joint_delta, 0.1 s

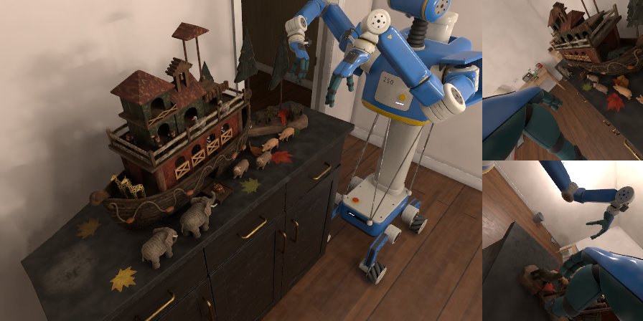R joints 75 133 -66 135 -32 40 114, 405 -307 159, 42 3 -91, 40 89 21, 54, tips 15 12 124, 21 81 125, 4 81 125. L joints 92 31 -32 85 53 -115 53, 596 24 275, 0 0 -100, -100 0 0, 96, tips 15 12 123, 21 -106 124, 4 -106 125. Torso joints 554. Base. Camera 1473 539 816, -51 -58 -63, -73 68 -4

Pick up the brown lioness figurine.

R525470477511515504412501t500500500i500500500m500500500
